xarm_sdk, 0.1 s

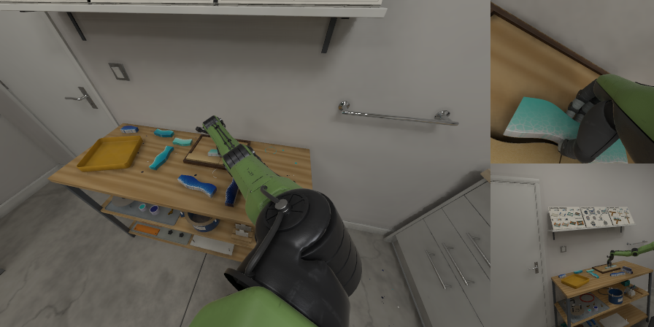R 561 -568 881, -8 21 -97, 13 -97 -22, 29, tips 16 25 124, 24 68 125, 7 69 125, -10 43 56. Base. Head -57 46. Camera 94 -68 1492, 38 -59 -72, -84 -54 0
arm.set_servo_cartesian([561.0, -567.6, 881.4, -167.2, 2.7, 8.1])
arm.set_gripper_position(257)
arm.move_thumb(15.7, 24.6, 124.0)
arm.move_index(23.9, 68.1, 125.2)
arm.move_middle(7.0, 69.1, 125.0)
arm.move_ring(-9.9, 43.3, 56.0)
base.move(0.0, 0.0, 0.0)
head.move(-57.3, 45.9)

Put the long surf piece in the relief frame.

arm.set_servo_cartesian([561.0, -567.8, 881.2, -167.2, 2.7, 8.1])
arm.set_gripper_position(132)
arm.move_thumb(16.7, 35.1, 121.5)
arm.move_index(23.4, 63.1, 124.2)
arm.move_middle(6.5, 63.6, 123.5)
arm.move_ring(-9.9, 43.4, 56.0)
base.move(0.2, 0.0, 0.0)
